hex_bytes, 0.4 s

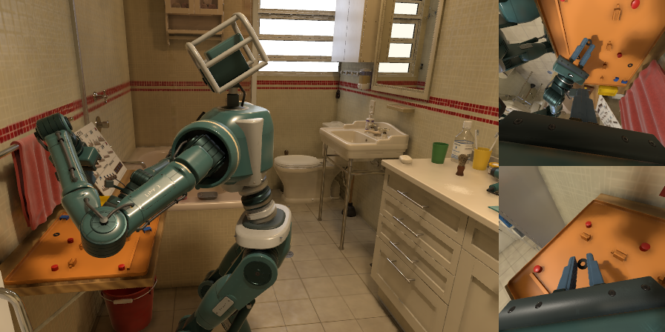R -442 526 948, -44 62 -65, -83 0 56, 19. L -446 338 926, 6 82 57, -99 0 11, 0. Base. Camera 590, 0 30 95, 100 -2 0

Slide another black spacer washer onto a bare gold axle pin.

70896765A5BD638A26DAA800800800800800800FFF800800800
